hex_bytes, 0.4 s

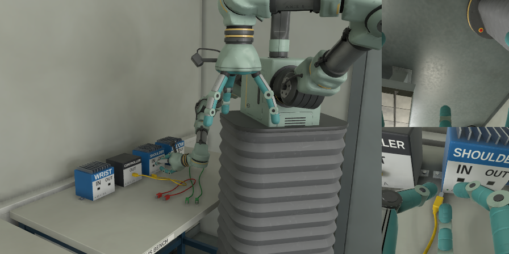R -139 550 1627, -78 30 55, 63 35 69, 23, tips 0 -20 147, 17 10 147, -17 10 147. L 98 143 751, 0 100 0, -19 0 98, 142, tips 0 82 147, 71 -41 147, -71 -41 147. Base. Camera 627, 0 22 98, 100 -1 0

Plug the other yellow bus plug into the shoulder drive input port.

72C7378234F2660484D56800800800800800800800800800800800800800800800000800800800800800800800800800800800800
